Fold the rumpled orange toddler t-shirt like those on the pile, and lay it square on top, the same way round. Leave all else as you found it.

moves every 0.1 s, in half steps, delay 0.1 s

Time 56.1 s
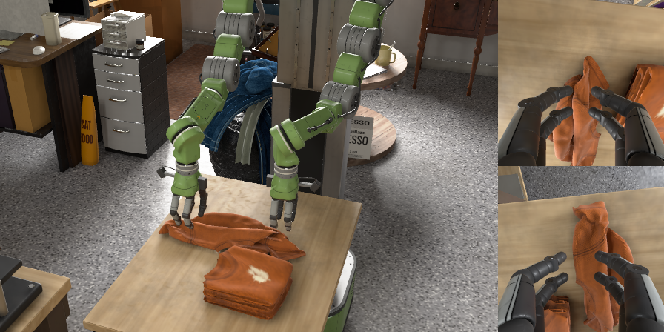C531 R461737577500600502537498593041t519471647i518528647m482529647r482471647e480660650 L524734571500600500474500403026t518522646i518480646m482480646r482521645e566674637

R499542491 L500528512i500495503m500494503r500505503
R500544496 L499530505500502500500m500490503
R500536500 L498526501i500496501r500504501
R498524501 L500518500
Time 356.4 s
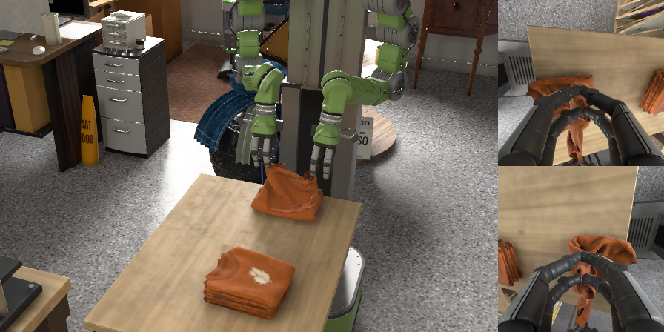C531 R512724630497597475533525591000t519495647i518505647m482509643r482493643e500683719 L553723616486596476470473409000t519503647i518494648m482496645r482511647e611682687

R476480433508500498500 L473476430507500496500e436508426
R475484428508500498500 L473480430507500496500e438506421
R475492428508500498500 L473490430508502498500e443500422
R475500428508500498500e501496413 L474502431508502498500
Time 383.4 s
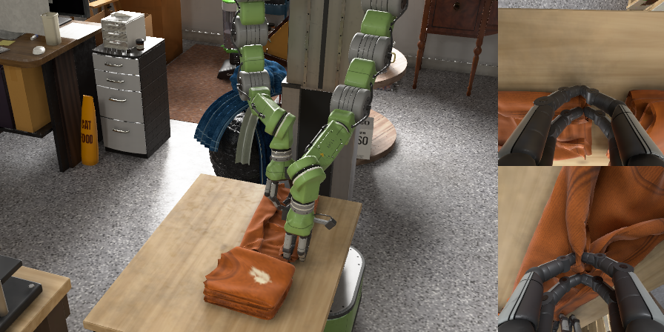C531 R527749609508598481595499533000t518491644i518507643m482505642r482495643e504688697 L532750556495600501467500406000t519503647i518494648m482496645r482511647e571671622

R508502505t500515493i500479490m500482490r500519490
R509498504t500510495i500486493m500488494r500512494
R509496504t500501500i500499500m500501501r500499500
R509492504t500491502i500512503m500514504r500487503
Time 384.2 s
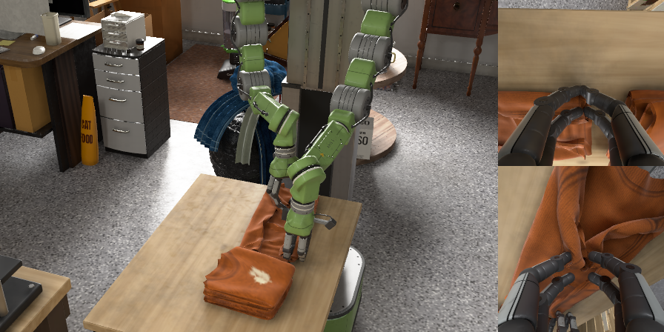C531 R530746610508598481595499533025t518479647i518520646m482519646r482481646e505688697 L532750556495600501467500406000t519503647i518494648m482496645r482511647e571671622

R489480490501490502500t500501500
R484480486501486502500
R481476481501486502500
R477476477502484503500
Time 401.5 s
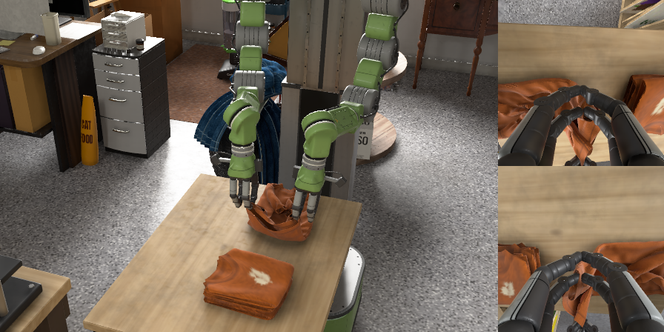C531 R498729587504599490533508594000t518496647i518505648m482506644r482492645e501678669 L538729573490599493468490406000t519503647i518494648m482496645r482511647e581680643

R508462540495502503500 L512462542495500503500
R512460547494502501500 L513462548495500503500
R516464553494500501500 L516464553494500501500
R518472557495500503500 L518472557494498501500
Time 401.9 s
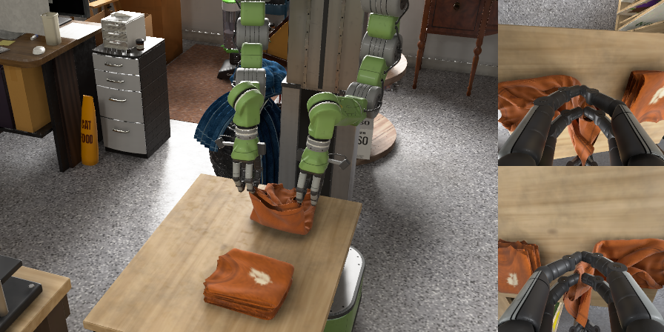C531 R500721595502599485534513593000t518496647i518505648m482506644r482492645e502679678 L541721582489599489468485406000t519503647i518494648m482496645r482511647e585681652

R518480560493500504500 L520482560494498501500
R521486565492500502500 L521490565492500502500
R522494566492500502500 L521496569492500502500
R522508566492500502500 L521506569493500504500
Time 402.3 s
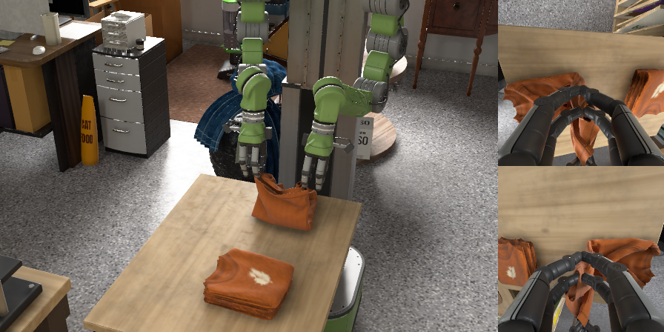C531 R504717606500598480533518593000t518496647i518505648m482506644r482492645e503681692 L545717593487598483469480407000t519503647i518494648m482496645r482511647e592682664

R521520565492502502500 L522518566493500504500
R520528563492502502500 L520528563492500502500
R520532560494500501500 L519532559492500502500
R518536557495500503500 L518538557494500501500
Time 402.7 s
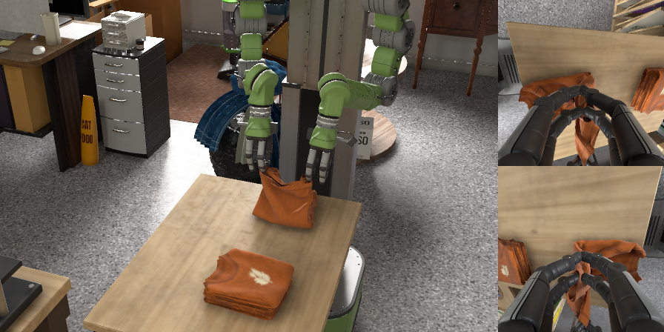C531 R508721621498596474533526591000t518496647i518505648m482506644r482492645e503683709 L549721608485596477470473409000t519503647i518494648m482497645r482511647e603683679

R518538552493500504500 L518542557494500501500
R516538549492500502500 L517540551493500504500
R513540548494500501500 L518538545493500504500
R511540545494500501500 L517536539494500501500
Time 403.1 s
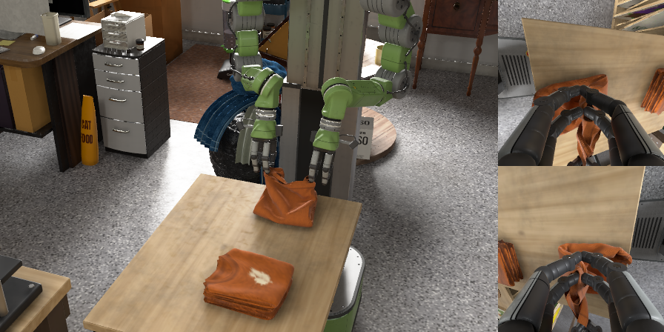C531 R512729632496595469533530589000t518496647i518505648m482506644r482492645e499683724 L553729619483594472470468410000t519503647i518494648m482497645r482511647e615682690

R510542539494500501500 L516536537494498501500r500461475
R511540533494500501500 L515538536495498503500
R510538531496500500500 L514538534495500503500
R509536527496500500500 L510536529
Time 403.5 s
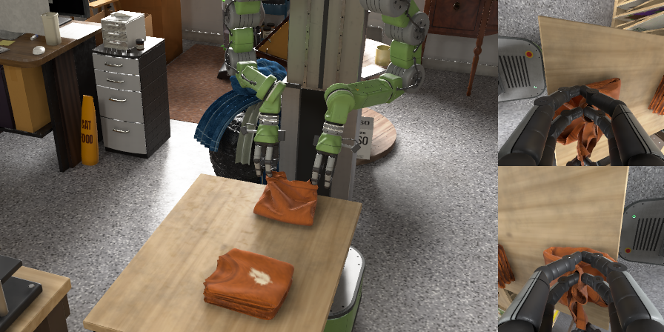C531 R514738639494594465532535588000t518496647i518505648m482506644r482492645e493681733 L556737627482593468472464411000t519503647i518494648m482497645r482511647e626679695

R508534525496500500500 L507532526497500502500
R506530522496500500500 L507530524497500502500
R504522518 L510526520497500502500
R502512511 L506514510
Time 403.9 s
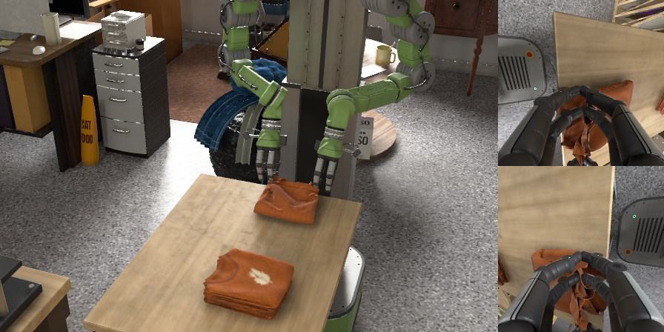C531 R515745644494593463532537587000t518496647i518505648m482506644r482492645e487680737 L558744632481592466472461412000t519503647i518494648m482497645r482511647e633676694

R502504503
hold
R500500500
hold
hold
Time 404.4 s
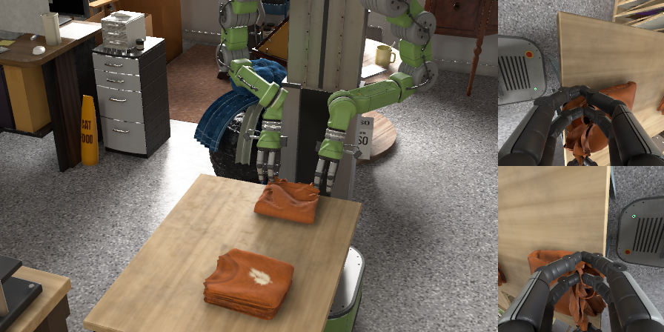C531 R516746645494592462532537587000t518496647i518505648m482506644r482492645e486679738 L558745633481592465472461412000t519503647i518494648m482497645r482511647e635676694

L499500498
R499500498
hold
hold
hold
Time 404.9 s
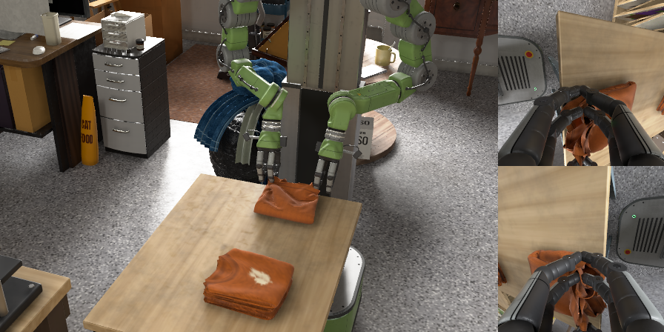C531 R516746645494592462532537587000t518496647i518505648m482506644r482491645e486679738 L558745632481592465472461412000t519503647i518494648m482497645r482511647e635676694

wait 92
R502504503 L499504503
R502510508t500527483i500460471m500469480 L500508507t499472482i500539472m500533477r500461475
R503512512t500519488i500470480m500477487r500526485 L502510511t499480488i500530481m500524485r500470483
R503510512t500507495i500487492m500490496r500513495 L505510511t500492495i500514492m500510495r500483493
R504508514t500491500i500507499m500506502r500496501 L506508513t500508499i500496499m500493501r500499499
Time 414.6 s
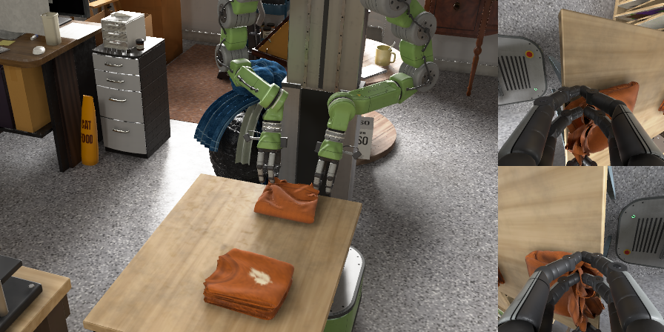C531 R516747646494592462532537587000t518496647i518505648m482506644r482491645e485679738 L558746634481592465472461412000t518503647i518494648m482497645r482512647e636676693

R504508514t500496500i500504500m500503502r500500501 L506506513t500503499i500499499m500496501r500495499
R506506517t500492500i500509500m500508502r500494501 L506504517t500507500i500494500m500491502r500500499
R507504519498502501500t500497500i500504500m500504501r500497500 L505502520t500503500i500496500
R509500523497502502500t500493500i500508500m500508500r500493500 L506498522496500500500t500508500i500492500m500490500r500507500
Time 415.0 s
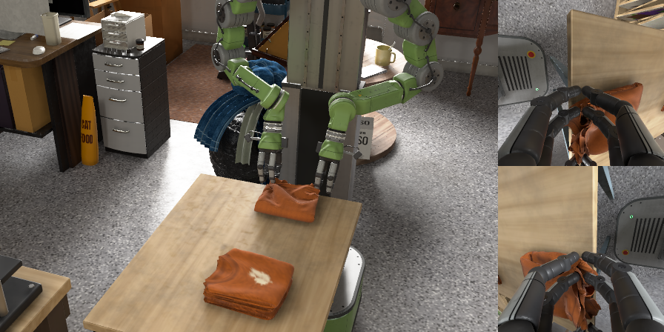C531 R517749650494592462532538587005t518489647i518510647m482511647r482489647e481678738 L559748637481592465472461412001t518509646i518492646m482491646r482510647e639675691

R509492523492500502500t500498500i500503500m500502500r500498500 L508494521492500502500t500502500i500497500m500498500r500503500
R507484519490500503500t500493500i500507500m500506500r500493500 L508486521490500503500t500506500i500493500m500495500r500507500
R507478515490500503500t500498500i500503500m500502500r500498500 L506480517490498503500t500503500i500497500m500499500r500503500
R508472509489500502500t500493500i500507500m500507500r500493500 L501474513490498503500t500508500i500492500m500493500r500508500
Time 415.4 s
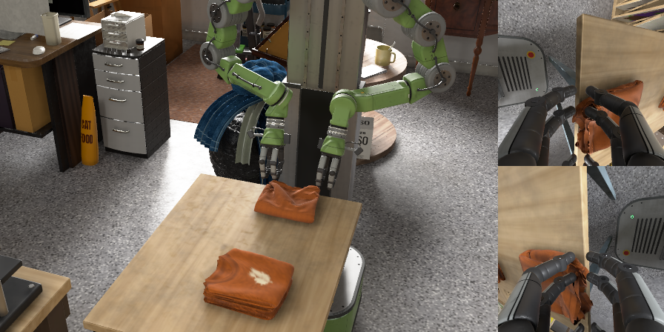C531 R519747654492590458532542585017t518483647i518516646m482517647r482484647e472676736 L561746641480590461473456414014t518515647i518485646m482484647r482515646e647672681

R506470506490500503500t500498500i500503500m500503500r500498500 L498470508490500503500t500502500i500498500m500498500r500503500
R503470498490502503500t500493500i500507500m500507500r500493500 L497470502490500503500t500506500i500493500m500493500r500507500
R501474495490502503500t500490500i500511500m500511500r500489500 L496474498490498503500t500510500i500490500m500490500r500510500
R501484497t500486500i500515500m500515500r500485500 L496484498t500515500i500485500m500485500r500515500
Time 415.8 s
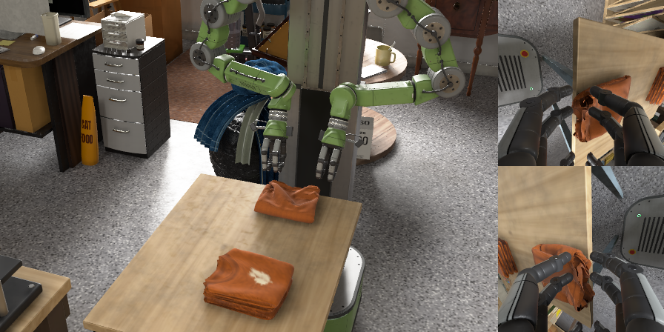C531 R520741655490587451532549581029t518477647i518522647m482522647r482478647e465675731 L561740643478586454475449417025t518521647i518479647m482479647r482521646e650670668

Lt500512500i500487500m500487500r500513500
Rt500494500 Lr500508500
R500500500
Rt500498500i500502500m500502500r500497500 Lt500502500i500498500m500498500r500502500
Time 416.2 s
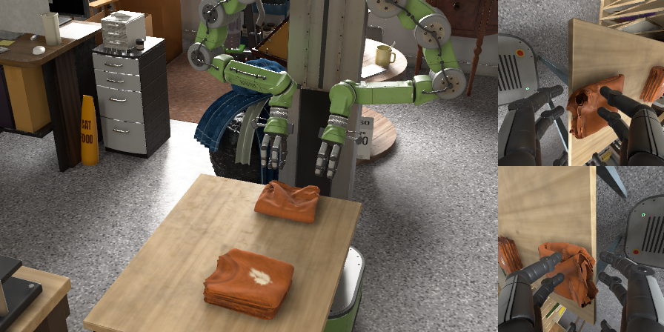C531 R520739654489585449531551580056t518464647i518536647m482536647r482464647e464674729 L560738642477585452476447419055t518536647i518464647m482464647r482536647e649670665

R501506495498500501500t500493500i500507500m500507500r500492500 L497506495498500501500t500507500i500493500m500493500r500507500
R502516492497500502500t500489500i500511500m500511500r500489500 L494512490496500500500t500511500i500489500m500489500r500511500
R503522489495500503500 L489518486494500501500
R503526486494500501500 L487520482494500501500
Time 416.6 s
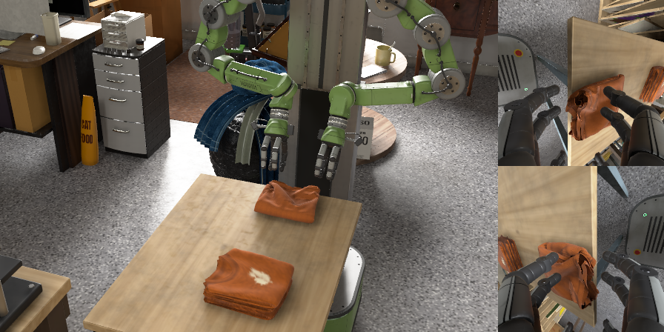C531 R520741653488585448531553579070t518457647i518542647m482542647r482457647e464675729 L560740641477584451476446419069t518543647i518458647m482458647r482542647e649670666

R503530486492500502500 L489528481492500502500
R503534489492500502500 L491532482492500502500
R502534492492500502500 L492534486492500502500
R501534495492502502500 L493536493492500502500
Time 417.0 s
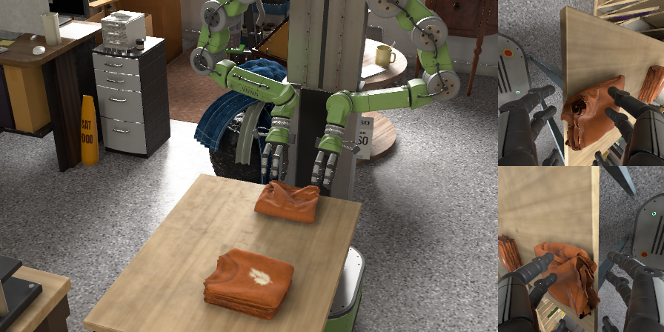C531 R521747651486582444530557576079t518452647i518547647m482548647r482453647e466677726 L557745637476581446477441422079t518548647i518453647m482453647r482547647e646673669

R501536497492500502500 L496536498490500503500
R501536497492500502500 L497536499490500503500
R499532498493500504500 L500534500492500502500
R500530500493500504500 L500532500495500503500
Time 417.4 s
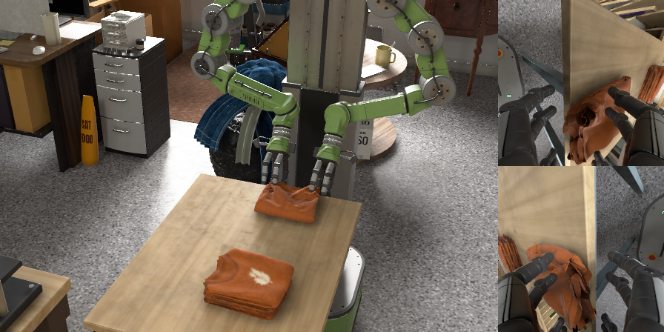C531 R521754649484578439529562573080t518452647i518548647m482548647r482453647e467680722 L556753636474577441478436426079t518548647i518453647m482453647r482547647e643676665

R500524500494500501500 L501528497497500502500
R501520502 L501522497496500500500
R500510504498500501500 L501510502
R504502507 L501502506
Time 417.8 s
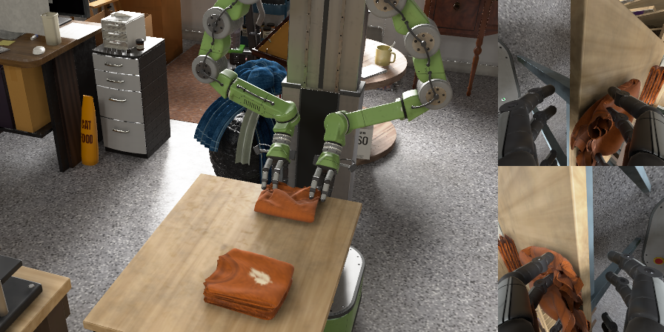C531 R521760649483575436528566570080t518452647i518548647m482548647r482452647e467681719 L556759636474574438479433429079t518548647i518453647m482453647r482547647e640678663

R505500509 L506502513
R507500512 L509502518
R507500519 L509502523
R507500524 L509500527
